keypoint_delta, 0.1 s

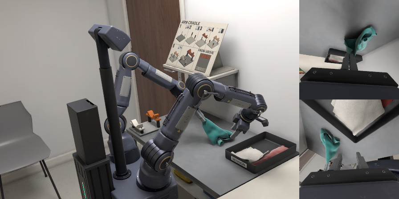R 329 759 1446, -37 81 46, -30 36 -88, 44. L 215 774 1655, 56 78 -28, 54 -8 84, 2. Base. Camera 913, -4 35 93, 99 11 0

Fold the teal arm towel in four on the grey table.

R489504499505490510492490515 L493478498492506503496507511 B500500500
